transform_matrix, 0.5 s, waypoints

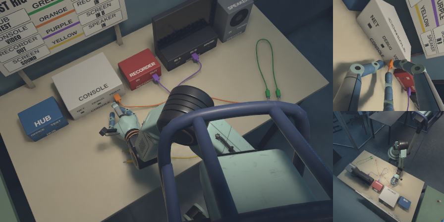R 522 136 69, 91 -16 -39, 4 -89 46, 26, tips 0 -21 146, 18 10 147, -18 11 147. Base. Camera 11 304 1113, 34 -26 -90, -65 -76 -2
matrix: 0.418 0.039 0.908 0.522 0.432 -0.887 -0.161 0.136 0.799 0.459 -0.388 0.069; gripper: 0.026; thumb: 0.000 -0.021 0.146; index: 0.018 0.010 0.147; middle: -0.018 0.011 0.147
base: 0.000 0.000 0.000

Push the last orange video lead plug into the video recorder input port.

matrix: 0.416 -0.001 0.909 0.508 0.376 -0.910 -0.173 0.137 0.828 0.414 -0.378 0.098
